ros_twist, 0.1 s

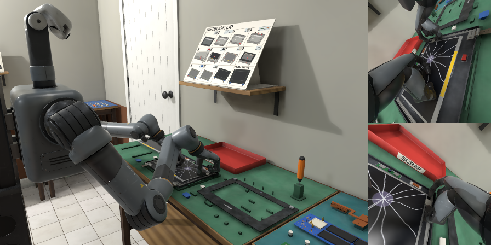R 594 -103 6, 4 0 -100, 99 -15 4, 12, tips 17 26 108, 26 66 109, 6 44 74, -13 40 67. L 523 63 6, 3 -1 -100, -76 65 -3, 12, tips 17 -26 107, 26 -67 109, 6 -43 75, -13 -40 67. Base. Camera -61 -906 502, 54 80 -25, 83 -56 -2

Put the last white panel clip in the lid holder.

right_twist: {linear: {x: 0.000, y: 0.000, z: -0.006}, angular: {x: 0.00, y: 0.00, z: 0.00}}
right_gripper: {position: 0.005}
right_thumb: {thumb_x: -0.005, thumb_y: 0.010, thumb_z: 0.000}
right_index: {index_x: -0.005, index_y: -0.015, index_z: 0.000}
right_middle: {middle_x: 0.000, middle_y: 0.000, middle_z: 0.000}
right_ring: {ring_x: 0.000, ring_y: 0.000, ring_z: 0.000}
left_twist: {linear: {x: -0.003, y: 0.001, z: -0.003}, angular: {x: 0.00, y: 0.00, z: 0.00}}
left_gripper: {position: 0.013}
left_thumb: {thumb_x: 0.000, thumb_y: 0.000, thumb_z: 0.000}
left_index: {index_x: 0.000, index_y: 0.000, index_z: 0.000}
left_middle: {middle_x: 0.000, middle_y: 0.000, middle_z: 0.000}
left_ring: {ring_x: 0.000, ring_y: 0.000, ring_z: 0.000}
cmd_vel: {linear: {x: 0.000, y: 0.000}, angular: {z: 0.00}}
